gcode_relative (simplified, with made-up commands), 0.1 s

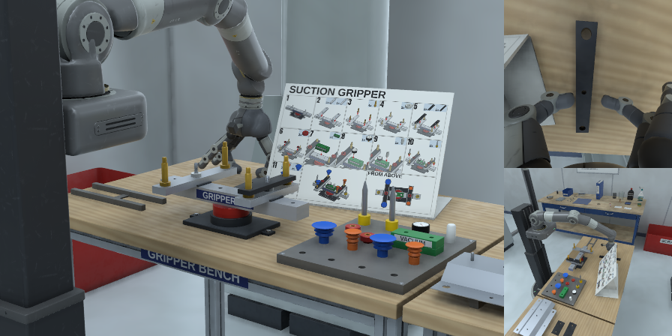R 773 144 32, -1 4 -100, -8 100 4, 43, tips 0 -34 158, 30 124 157, 0 32 160, -30 122 159. Base. Camera -924 -1084 555, 79 57 -24, 58 -81 -1

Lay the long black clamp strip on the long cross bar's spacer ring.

G91 G1 X0.8 Y-2.7 Z-7.0 A0.0 B0.0 C0.0 S43.2
